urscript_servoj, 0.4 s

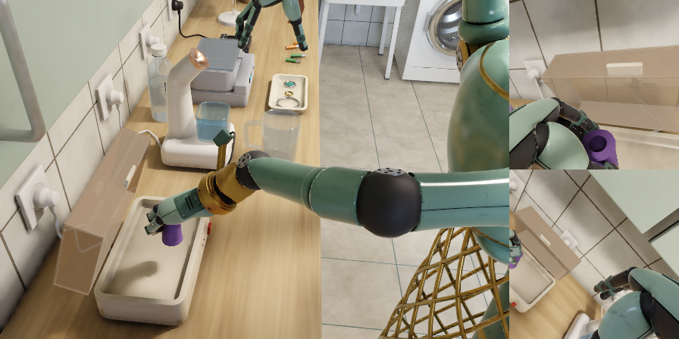R joints 166 3 25 85 -28 -51 33, 446 -91 1241, 0 0 -100, 100 0 0, 81, tips 13 -10 103, 18 89 104, 3 90 105. L joints 97 21 62 72 52 44 -52, 593 92 1007, 35 -45 -82, -79 -62 0, 26, tips 13 -17 105, 18 -55 105, 3 -57 105. Torso joints 764. Camera 407 634 1550, 7 -78 -62, -99 -10 2
servoj([2.8908, 0.0599, 0.4406, 1.4761, -0.4955, -0.8889, 0.5704]) # right
rq_move(0) # right
set_thumb([0.013, -0.010, 0.103]) # right
set_index([0.018, 0.089, 0.104]) # right
set_middle([0.003, 0.090, 0.105]) # right
servoj([1.6959, 0.3664, 1.0870, 1.2625, 0.9064, 0.7765, -0.9032]) # left
rq_move(171) # left
set_thumb([0.013, -0.017, 0.105]) # left
set_index([0.018, -0.055, 0.105]) # left
set_middle([0.003, -0.057, 0.105]) # left
set_torso([0.764])

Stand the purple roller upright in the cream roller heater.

servoj([2.8922, 0.0609, 0.4410, 1.4780, -0.4951, -0.8889, 0.5704]) # right
servoj([1.6004, 0.2343, 1.0855, 0.9915, 0.9681, 0.6801, -0.9989]) # left
rq_move(219) # left
set_thumb([0.014, -0.029, 0.103]) # left
set_index([0.018, -0.048, 0.103]) # left
set_middle([0.004, -0.052, 0.104]) # left
